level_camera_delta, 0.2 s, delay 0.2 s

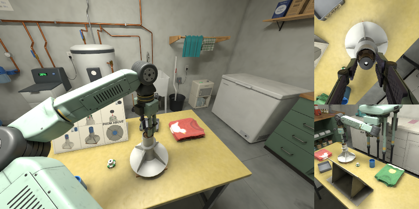R -43 333 348, 0 100 0, 76 0 -64, 39. Base. Camera 1368, 0 52 86, 100 0 0

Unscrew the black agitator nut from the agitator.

R500501501500601500500 B500500500
